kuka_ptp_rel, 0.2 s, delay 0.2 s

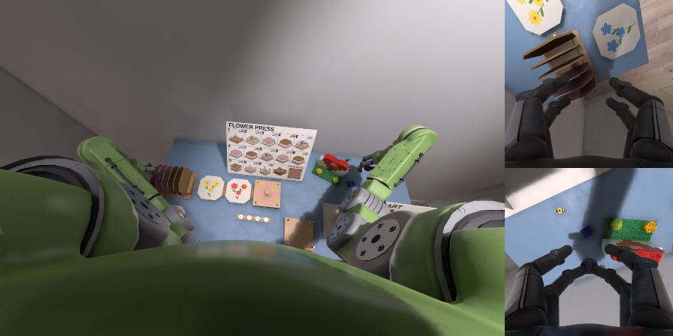R joints 38 15 26 63 133 131 25, 466 -499 950, 1 0 -100, 34 94 0, 47, tips 18 -32 147, 18 31 147, -18 14 143, -18 -14 143. L joints 53 -27 64 75 58 -145 -22, 290 475 991, -1 0 -100, -89 45 0, 58, tips 19 37 146, 18 -37 147, -18 -37 147, -18 37 146. Torso joints 842. Base. Camera 92 6 1666, 41 4 -91, 11 -99 0

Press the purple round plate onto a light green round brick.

R: GRIP(47.4)
L: GRIP(57.5)
SET_base({forward -5.7, left 37.3, turn_left -0.11})
